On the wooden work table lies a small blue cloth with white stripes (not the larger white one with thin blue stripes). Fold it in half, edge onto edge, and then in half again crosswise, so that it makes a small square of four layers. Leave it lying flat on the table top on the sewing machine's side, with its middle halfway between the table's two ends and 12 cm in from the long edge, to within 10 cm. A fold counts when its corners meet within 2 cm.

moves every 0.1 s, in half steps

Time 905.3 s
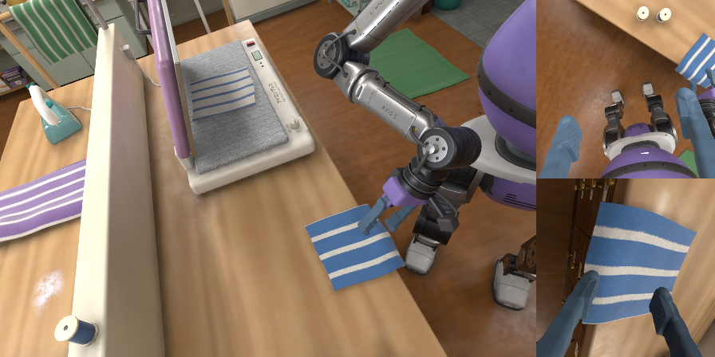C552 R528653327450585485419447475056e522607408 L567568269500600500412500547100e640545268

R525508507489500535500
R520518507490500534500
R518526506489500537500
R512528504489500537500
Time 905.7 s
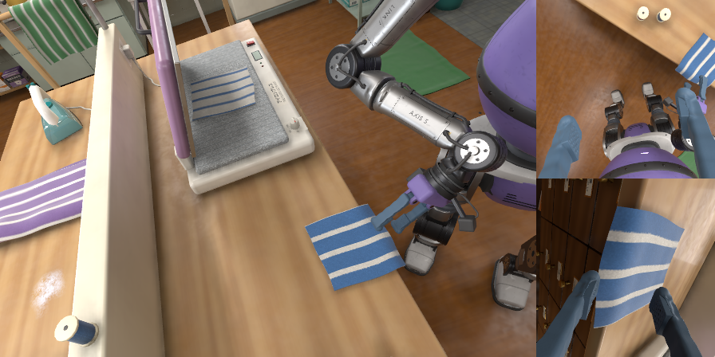C552 R532656328429567478436426481056e528613407 L567568269500600500412500547100e640545268

R504526500489500535500
R485522495489500535500
R471518493490498534500
R477512492494498522500
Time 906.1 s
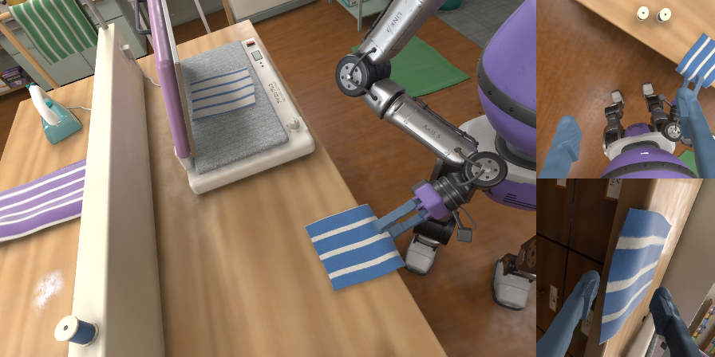C552 R530661328414543474459410487056e532616405 L567568269500600500412500547100e640545268

R492504497
hold
hold
R500500500501500497460
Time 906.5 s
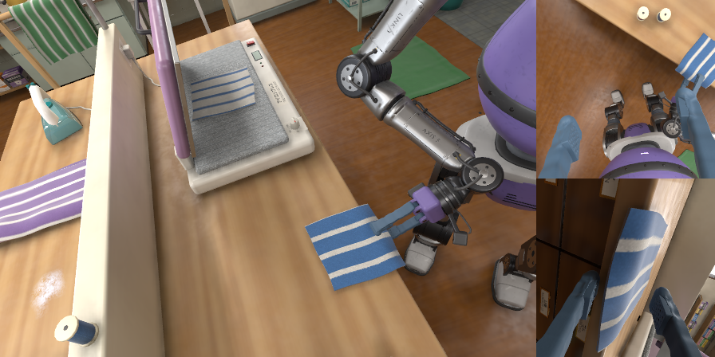C552 R529662327413540473461409488056e533616405 L567568269500600500412500547100e640545268

R500500500500500500460
R500500500500500500460
R500500500500500500460
R500500500500500500476
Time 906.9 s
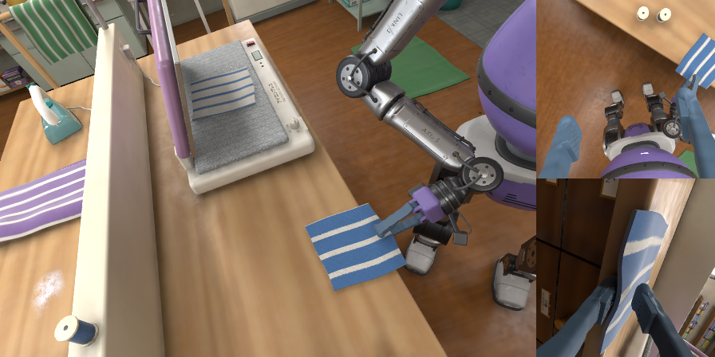C552 R529662327413541473461409488011e533616405 L567568269500600500412500547100e640545268

hold
R500498500501500497500
R496490500505500485500
R492482497508500473500
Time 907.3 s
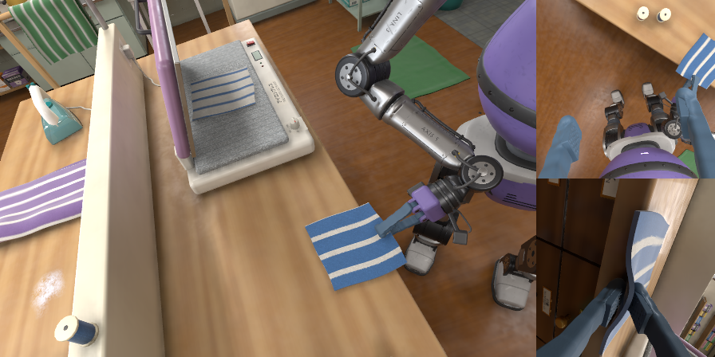C552 R528661327415545474457411487003e531615406 L567568269500600500412500547100e640545268

R490478496510500468500
R488478496511500465500
R485478495511500465500
R484480494510500466500
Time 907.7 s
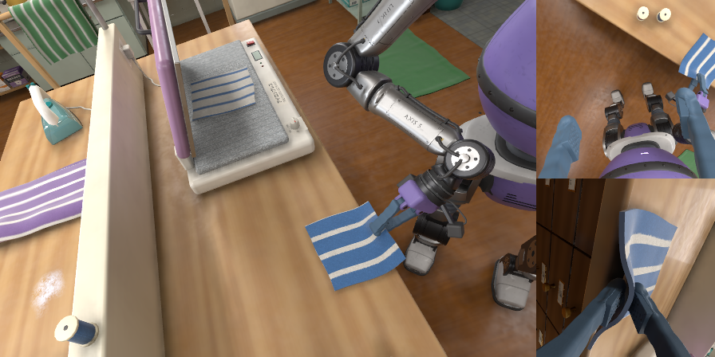C552 R526656326430568478436426480003e525611408 L567568269500600500412500547100e640545268

R484480494510500466500
R482480494512498467500e467472499
R479478491512498467500
R476478490511498465500
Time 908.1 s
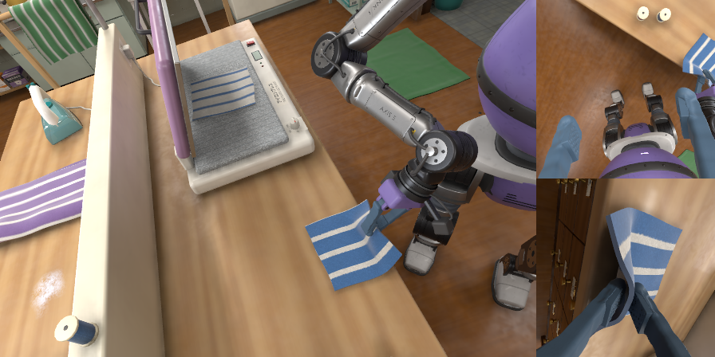C552 R522652325449585484420447474003e519605407 L567568269500600500412500547100e640546268

R476482490511498465500
R475488491511498465500
R476494490511498465500
R476498490512498467500
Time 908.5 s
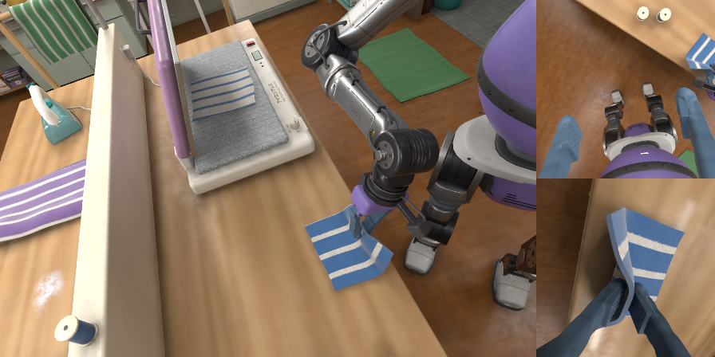C552 R516649323474596491409472469003e514600406 L567568269500600500412500547100e640545268

R476500490512496467500
R476502490512496467500
R476502490512498467500
R481502491511498469500
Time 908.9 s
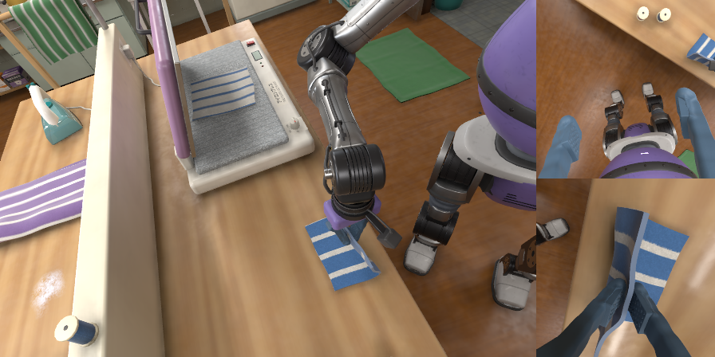C552 R511649321499600500406499465003e512599400 L567568269500600500412500547100e640545268

R489500494505498481500
hold
hold
hold
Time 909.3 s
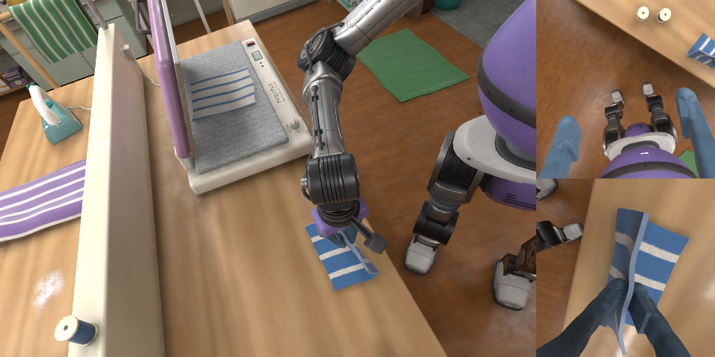C552 R510649320507600502407508464003e512599398 L567568269500600500412500547100e640545268

hold
hold
hold
hold
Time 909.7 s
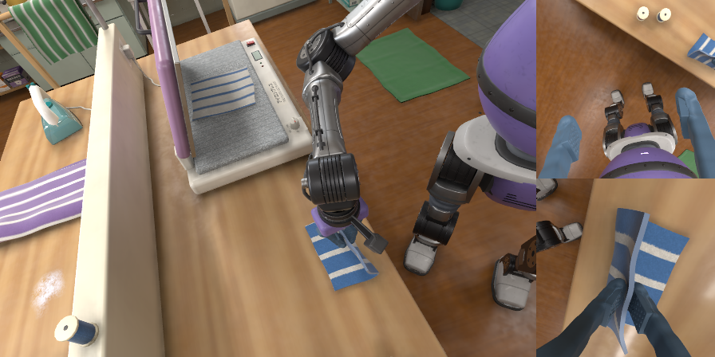C552 R510649320507600503407508464003e512599398 L567568269500600500412500547100e640545268

hold
hold
hold
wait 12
R484504494505498487500
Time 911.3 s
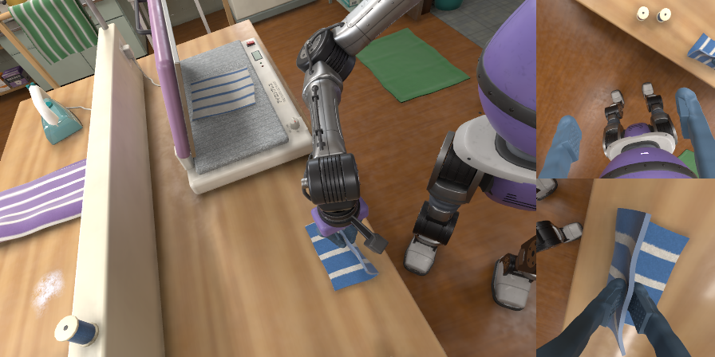C552 R510649320507600503407508464003e512599398 L567568269500600500412500547100e640545268

R471510488511496474500
R469514487511496469500
R472518490512496471500
R475522491513498473500
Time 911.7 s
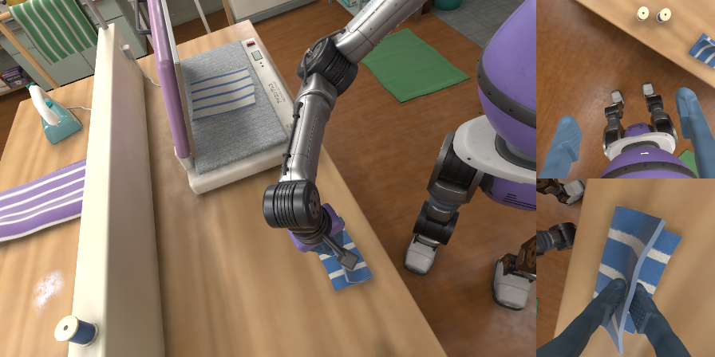C552 R503652317528595512412530463003e511598388 L566568269500600500412500547100e640546268

R479524491511500474500
R485522495509500479500
R490518498506500484500
R495512498
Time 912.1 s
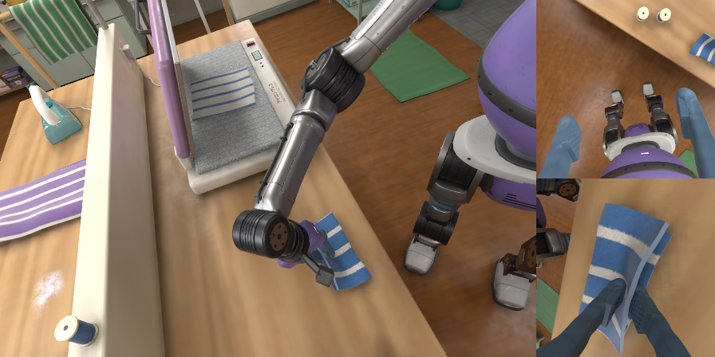C552 R500657316544588518419547466003e513597376 L566568269500600500412500547100e640545268

hold
hold
hold
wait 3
R501500497
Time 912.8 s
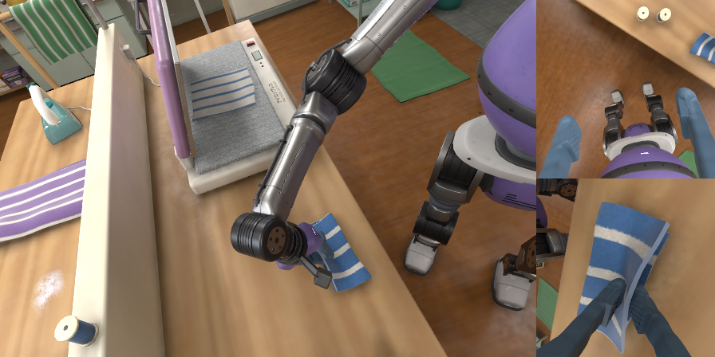C552 R500657316544588518419547466003e513597376 L567568269500600500412500547100e640546268

R502500495
hold
hold
hold
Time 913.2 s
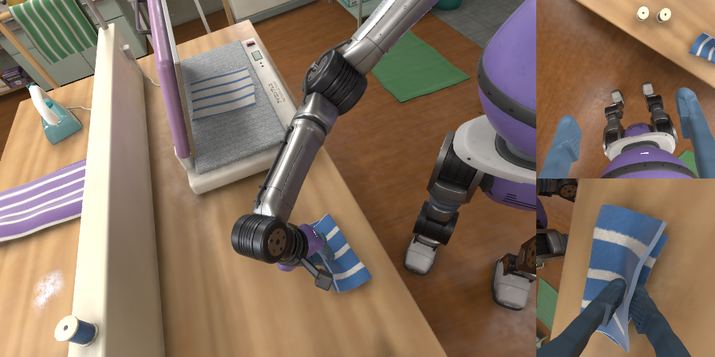C552 R500657315544588518419547466003e513597375 L567568269500600500412500547100e640546268

R500500500502500499540
R500500500502500499540
R500500500500500500540
R500500500500500500540
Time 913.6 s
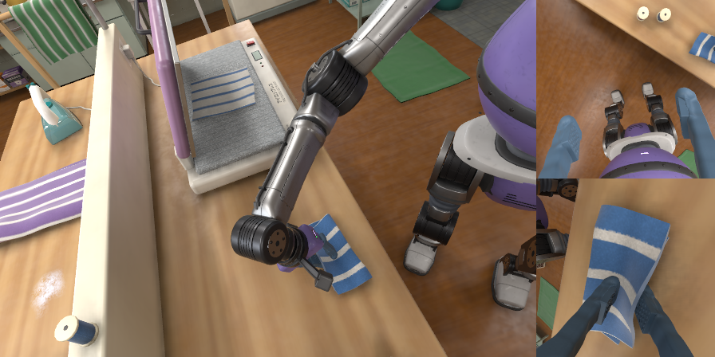C552 R500657315544588519419548466027e513596375 L567568269500600500412500547100e640546268

R500500500500500500529
hold
hold
R496492500497500508500
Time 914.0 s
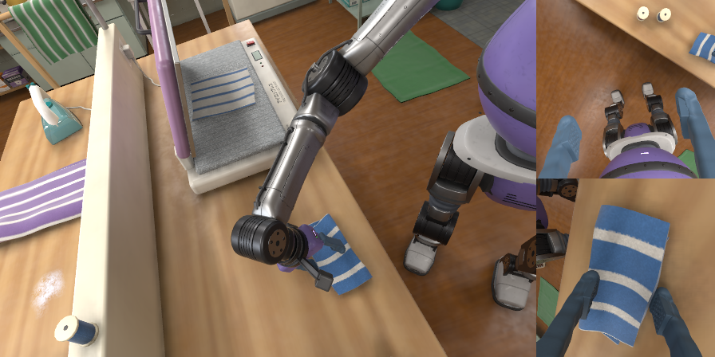C552 R500657315544588519419548466056e513596375 L567568269500600500412500547100e640546268

R490478498491500519500
R492474497487500527500
R498478501487500531500
R505486507487500531500
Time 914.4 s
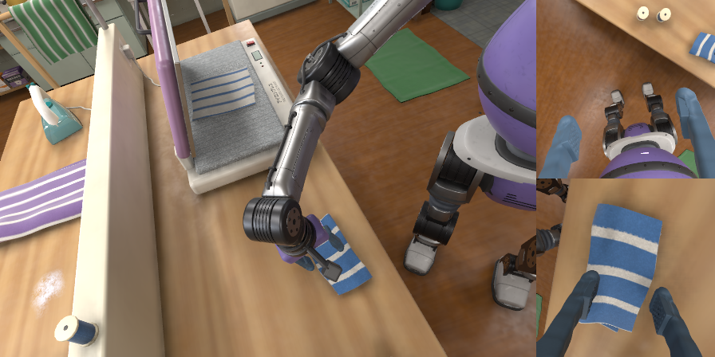C552 R499653315526596511412529463056e511597384 L567568269500600500412500547100e640546268

R512488512488500529500
R518492518488500529500
R524494522488500529500
R521496519489472520500
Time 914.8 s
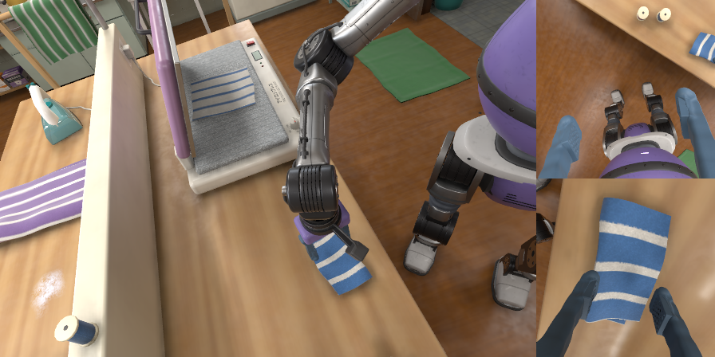C552 R502651319503600502408504462056e510597397 L567568269500600500412500547100e640546268

R510498509494430507500
R501500502500406500500
R499502498502398499500
R500500500502398499500
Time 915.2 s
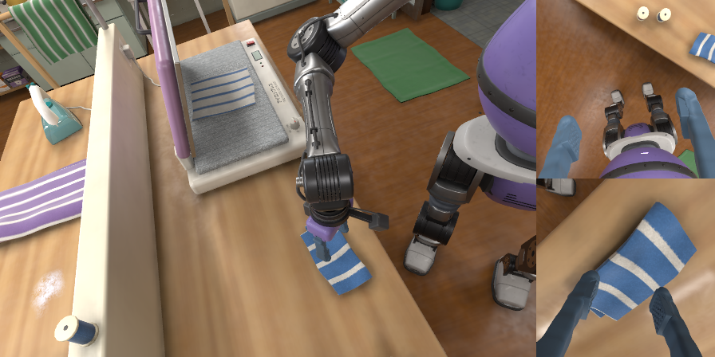C552 R504651320500600500449500414056e507593400 L566568269500600500412500547100e640546268

R500498500500398500500
R500500500499398498500
R500500500499398498500
R498500501500424500500
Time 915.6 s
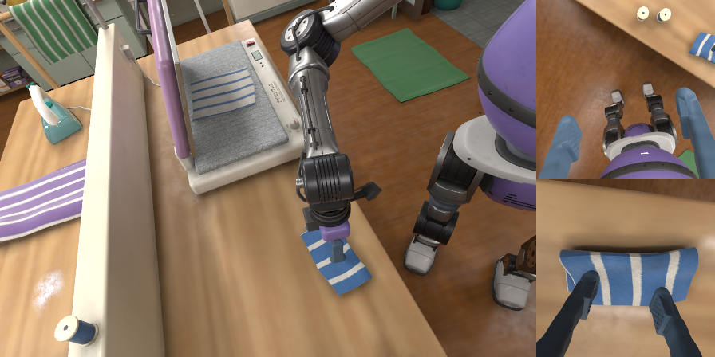C552 R504650320500600500524500403056e504588400 L567568269500600500412500547100e640546268

R500500500500466500500
hold
hold
R500520500500500500500
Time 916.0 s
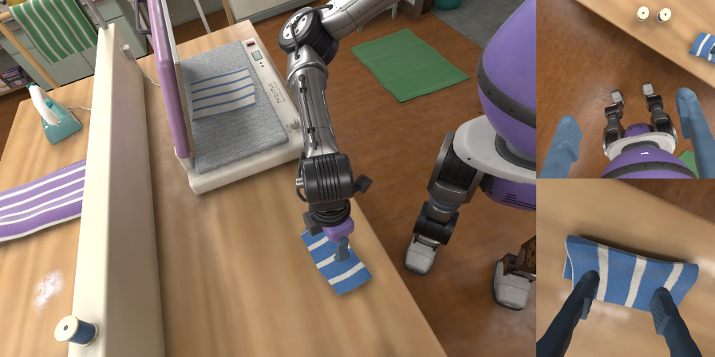C552 R504650320500600500539500408056e504587400 L567568269500600500412500547100e640546268

R497538499500498500500
R497540499500498500500
R497532499
R498526501500498500500
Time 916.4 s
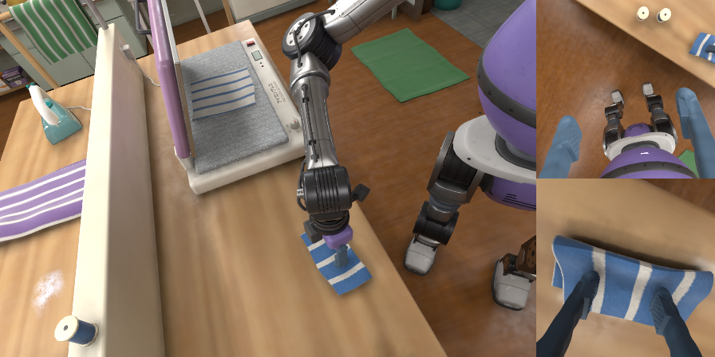C552 R503658320500600500540500408056e505590399 L566568269500600500412500547100e640546268

R500520500500500500500
R505512502500516500500
R508506503500530500500
R510506504500536500500
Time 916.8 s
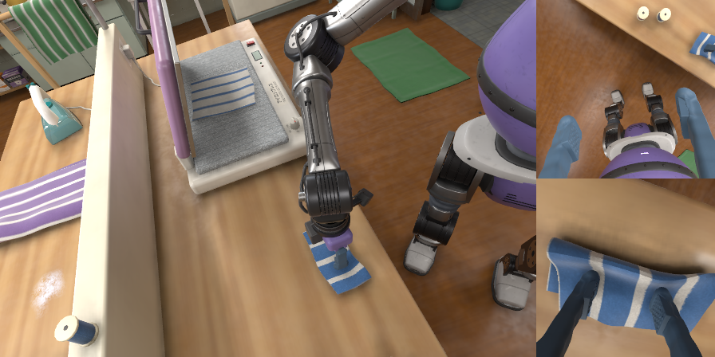C552 R504660320500600500530500405056e506591399 L567568269500600500412500547100e640545268

R510506504500538500500
R510506504500540500500
R510506504502540499500
R510506504502538499500
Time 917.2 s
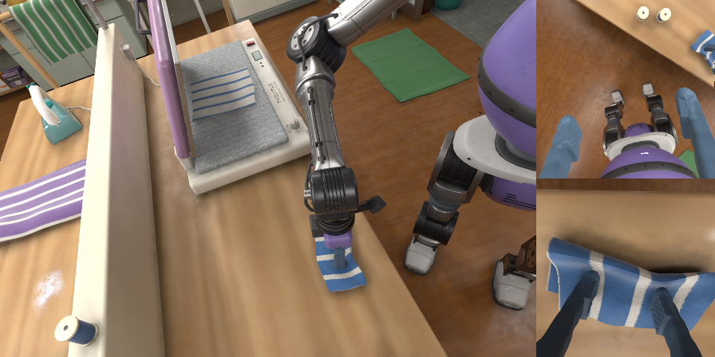C552 R506660320500600500501500400056e507593400 L567568269500600500412500547100e640546268

R510506504500538500500
R511506506500540500500
R511506506502540499500
R512506504502538499500
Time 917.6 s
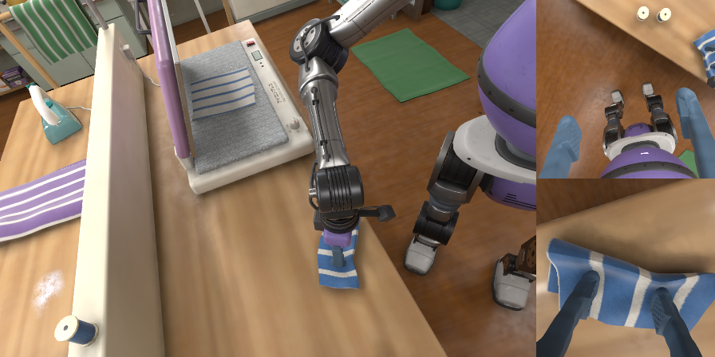C552 R508660321500600500473500404056e509595401 L567568269500600500412500547100e640546268

R512506504500538500500
R510506504500540500500
R510506504499540498500
R511506506501538497500
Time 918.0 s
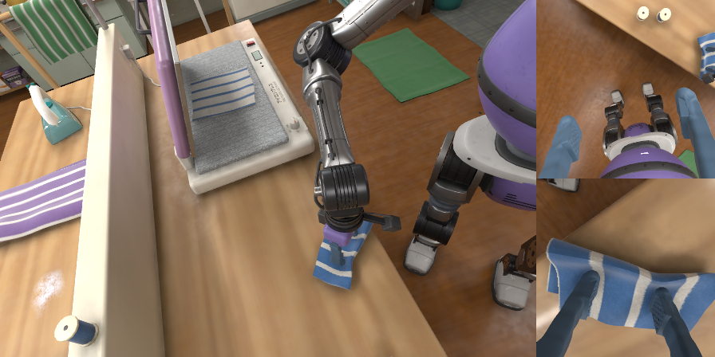C552 R510660321500600499446499416056e510597402 L567568269500600500412500547100e640546268

R511506506502538499500
R510506504500538500500
R512506504500540500500
R512506504502540499500
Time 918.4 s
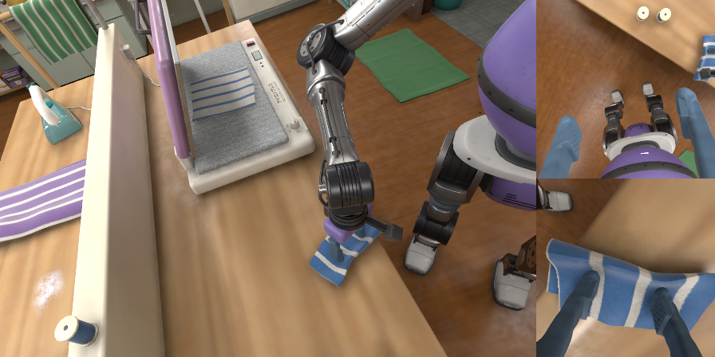C552 R512660322500600499425499434056e512599402 L567568269500600500412500547100e640546268

R510506504502538499500
R511506506500538500500
R511506506500540500500
R510506504502540499500
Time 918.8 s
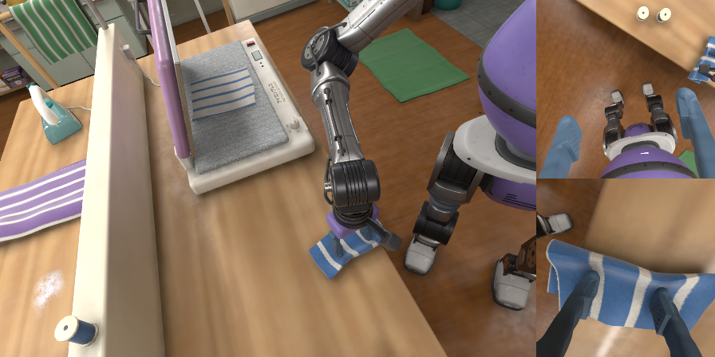C552 R514660323500600500409499458056e514601403 L567568269500600500412500547100e640546268

R510506504502536499500
R508506503500522500500
hold
hold
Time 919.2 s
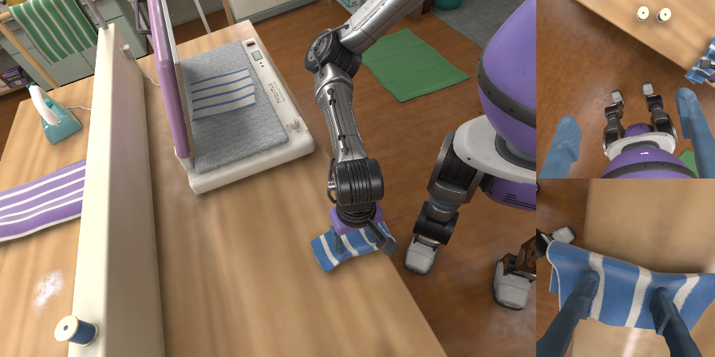C552 R515660323499600500403499474056e516603404 L567568269500600500412500547100e640546268

hold
R507480501496498512500
R512456504492494527500
R520460507491494536500
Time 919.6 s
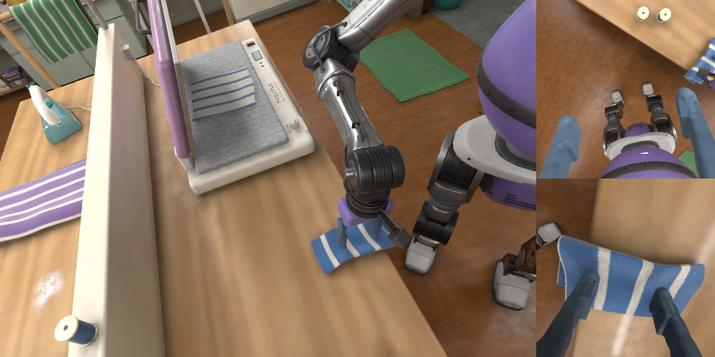C552 R517654324486599496405485472056e515602405 L567568269500600500412500547100e640546268

R528478510489498537500
R538488512489500537500
R545492514489500537500
R547494513489500535500
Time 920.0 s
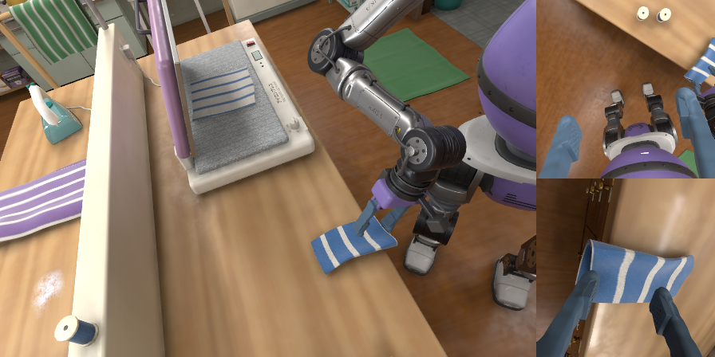C552 R526652327459590488414457473056e518604408 L567568269500600500412500547100e640545268

R540496512489500535500
R532502508489500537500
R525512507489500537500
R519524505489500535500
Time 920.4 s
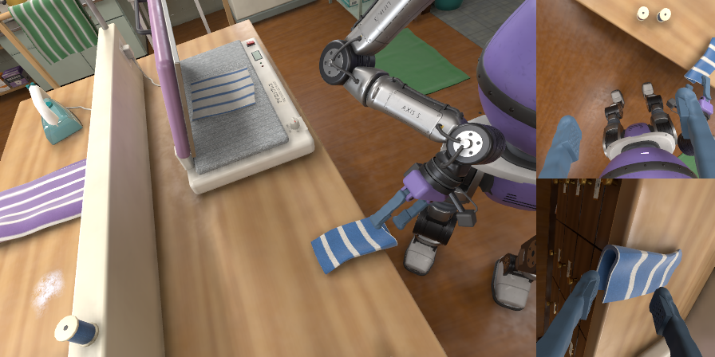C552 R532653329436575480429433478056e524610407 L567568269500600500412500547100e640545268

R515532505489500535500
R512532504489500537500
R504528500489500537500
R481522495489500535500
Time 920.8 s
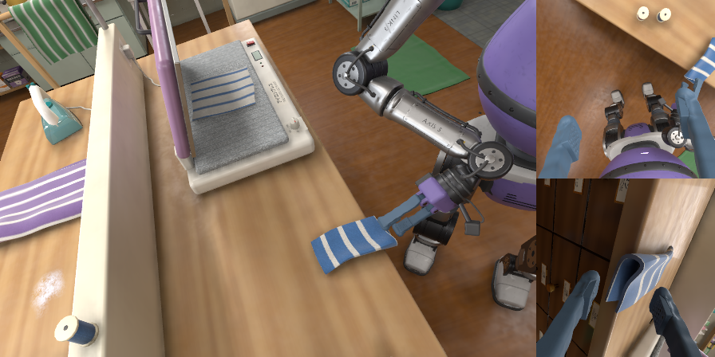C552 R534660329419553475450415485056e531615406 L567568269500600500412500547100e640545268

R460516488490500532500
R470510491493500520500
hold
R500500500
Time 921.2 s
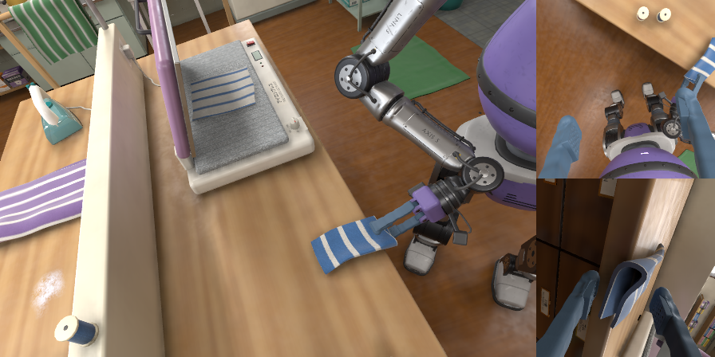C552 R529661328413541473461409489056e532616404 L567568269500600500412500547100e640545268

hold
R500500500500500500460
R500500500500500500460
R500500500502500499460
hold
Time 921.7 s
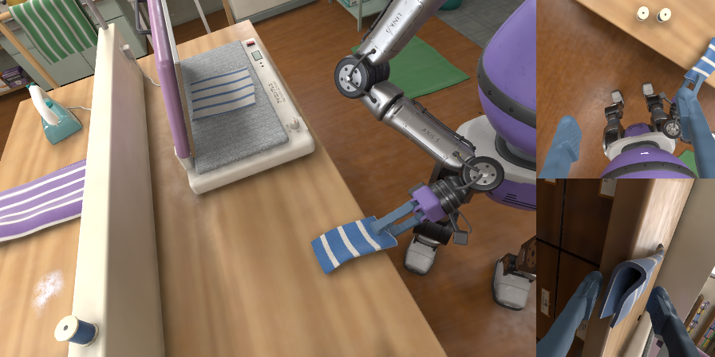C552 R529661327413541473461409488039e531616404 L567568269500600500412500547100e640546268

R500500500500500500461
hold
hold
hold
R500500500501500497500
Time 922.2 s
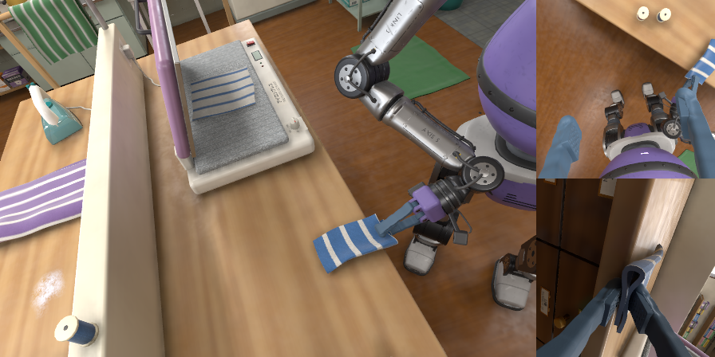C552 R529661327413541473461409488005e531616404 L567568269500600500412500547100e640546268

R496494500505500485500
R491486499508500473500
R488480498510500468500
R487478495510500468500
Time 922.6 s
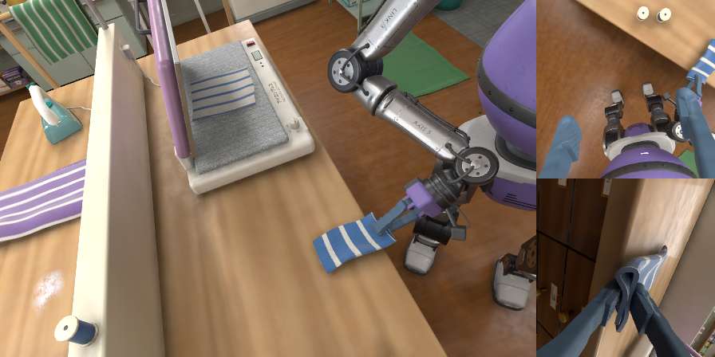C552 R527659327421557476446418483005e527612406 L567568269500600500412500547100e640546268

R487478495510500466500
R485480495511500465500
R482480494511500465500
R482478492510500466500
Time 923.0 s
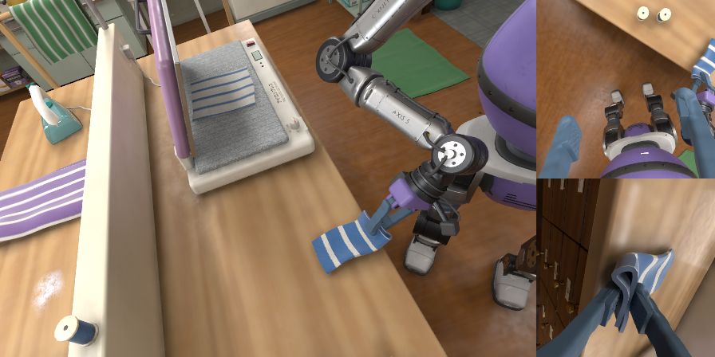C552 R524654326439577481427436477005e521607408 L567568269500600500412500547100e640546268

R478476494510500466500
R475476493511500465500
R475480491511500465500
R475486493511500465500
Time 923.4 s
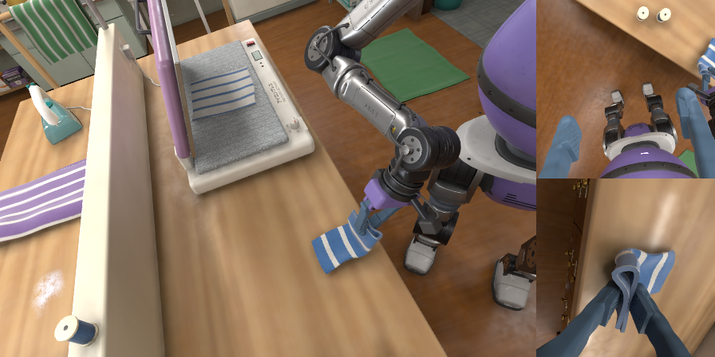C552 R519649324461591488413459473005e515602407 L567568269500600500412500547100e640546268

R477492492510500466500
R478496494510500466500
R478500494511500465500
R480500493511500465500
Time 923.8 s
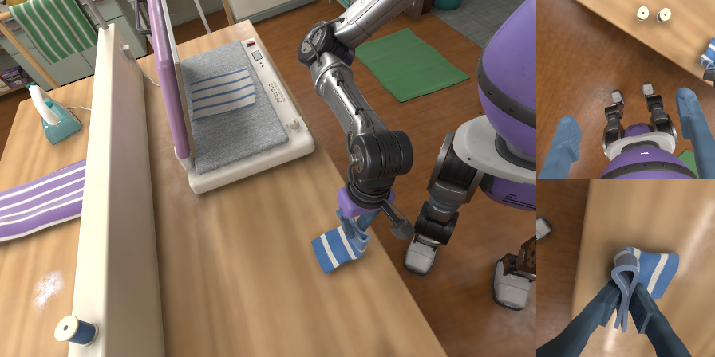C552 R514648323486599496405485471005e512599405 L567568269500600500412500547100e640546268

R482500492510500466500
R482500494508500468500
R488500498505500481500
R496498500502500495500
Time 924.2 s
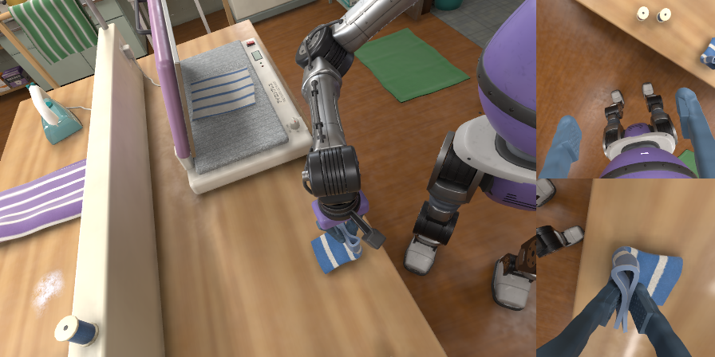C552 R510648322508600502405508471005e511598401 L566568269500600500412500547100e640546268

hold
hold
hold
hold
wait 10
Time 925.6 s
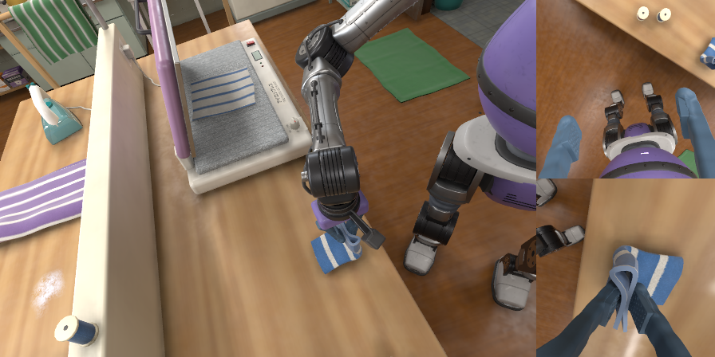C552 R510648322507600502405508471005e511598400 L567568269500600500412500547100e640546268

R489504494505500487500
R475506487509498475500
R472508484509496470500
R475510487509498470500
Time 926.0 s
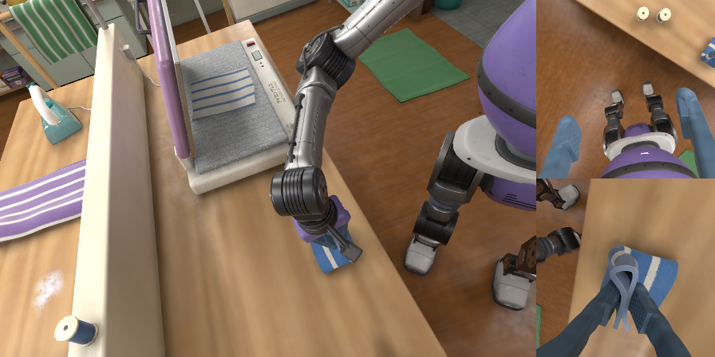C552 R505649319525596509408527470005e511598394 L566568269500600500412500547100e640546268

R478514490508498473500
R479516491508500473500
R482518494508500477500
R490518496506500482500
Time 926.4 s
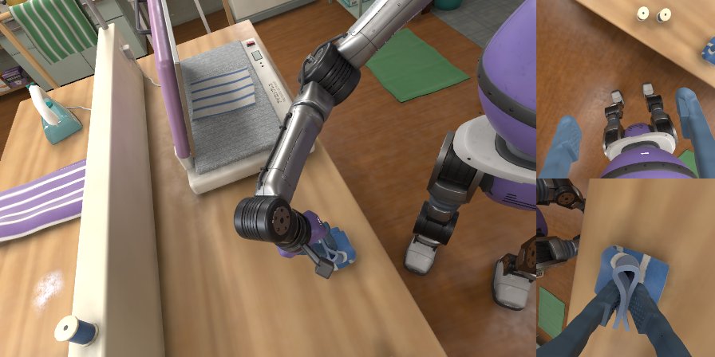C552 R501653318543589514416546472005e512597383 L566568269500600500412500547100e640546268

hold
R498502501
R498500501500500500500
hold
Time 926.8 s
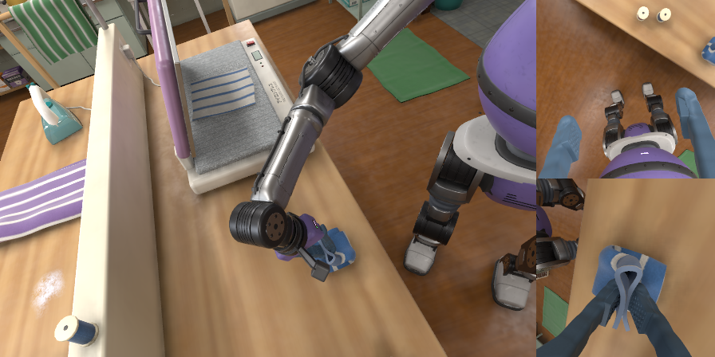C552 R501654317545588515417548472005e512597380 L567568269500600500412500547100e640546268

hold
hold
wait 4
R503498501495500515500
R503496501491500530500
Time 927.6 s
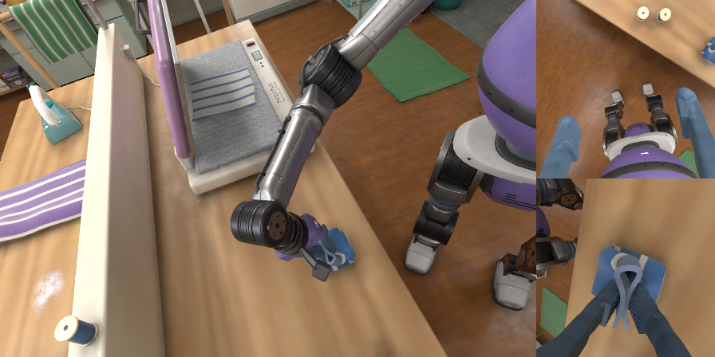C552 R501654317542590514415544472005e512597382 L566568269500600500412500547100e640546268

R503494503489500535500
R503494501489500535500
R502494499487500536500
R502494499488500533500
